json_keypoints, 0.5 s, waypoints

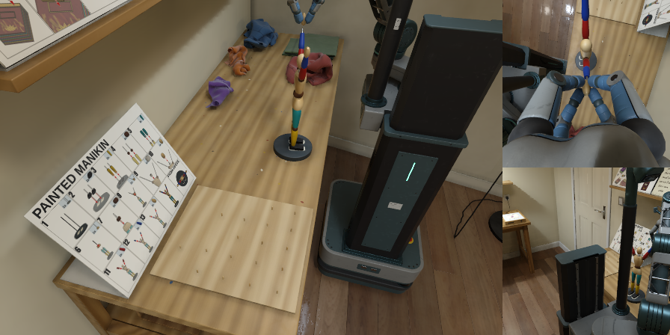R -130 431 426, -38 -7 -92, 49 83 -27, 15, tips 0 -16 157, 17 0 158, 0 17 158, -17 0 157. Base. Camera -1146 303 758, 70 20 -68, 28 -96 0
{"arm": {"points": [-85.3, 440.4, 536.6, -138.9, 417.1, 430.4, -121.8, 445.8, 421.1], "thumb": [0.0, -16.3, 157.2], "index": [17.2, 0.0, 157.5], "middle": [0.0, 17.4, 158.0], "ring": [-17.2, 0.0, 157.2]}, "base": [0.0, 0.0, 0.000]}

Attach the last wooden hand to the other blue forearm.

{"arm": {"points": [-87.5, 440.8, 533.5, -135.9, 424.2, 424.4, -126.1, 441.6, 419.4], "thumb": [0.0, -14.7, 156.6], "index": [14.1, 0.0, 156.6], "middle": [0.0, 14.4, 156.6], "ring": [-15.1, 0.0, 156.3]}, "base": [0.7, 0.0, 0.000]}
